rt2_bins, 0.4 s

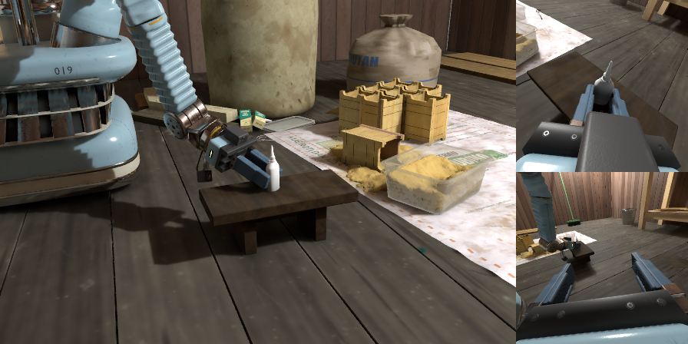R 466 -106 288, 49 87 -7, 87 -48 12, 94. L 559 448 125, 74 55 -39, 59 -81 0, 28. Camera 1361 194 468, -89 26 -37, 29 96 -4

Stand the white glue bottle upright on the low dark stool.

0 128 128 128 128 128 128 0 128 129 128 128 128 128 123
